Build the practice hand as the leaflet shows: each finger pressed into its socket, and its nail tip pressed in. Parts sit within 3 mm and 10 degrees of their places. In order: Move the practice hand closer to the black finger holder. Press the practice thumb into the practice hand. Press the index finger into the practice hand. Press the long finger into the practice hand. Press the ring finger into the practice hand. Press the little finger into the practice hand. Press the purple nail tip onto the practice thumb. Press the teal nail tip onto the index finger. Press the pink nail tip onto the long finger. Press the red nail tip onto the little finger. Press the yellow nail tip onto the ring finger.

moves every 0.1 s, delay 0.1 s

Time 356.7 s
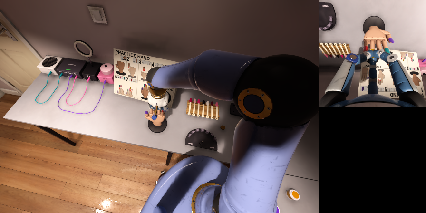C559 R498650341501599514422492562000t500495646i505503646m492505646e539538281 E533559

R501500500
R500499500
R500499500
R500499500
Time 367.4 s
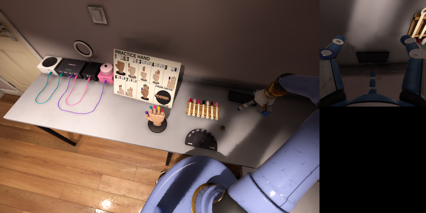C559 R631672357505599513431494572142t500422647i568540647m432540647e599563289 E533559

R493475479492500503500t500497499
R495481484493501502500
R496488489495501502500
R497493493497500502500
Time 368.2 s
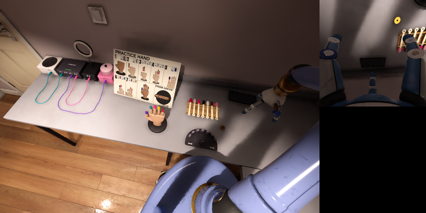C559 R627659345500600500432500573142t500418646i571541647m429541647e595555283 E533559

hold
hold
hold
hold
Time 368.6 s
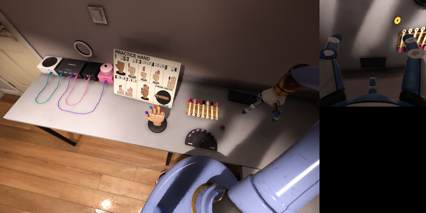C559 R627659345500600499432501573142t500418646i571541647m429541647e595555283 E533559

R500500500
hold
hold
hold
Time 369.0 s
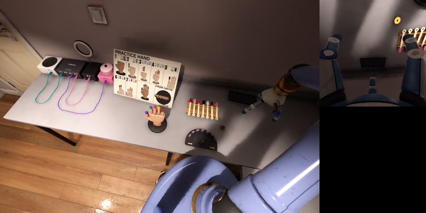C559 R627659345500600499432501573142t500418646i571541647m429541647e595555283 E533559

done
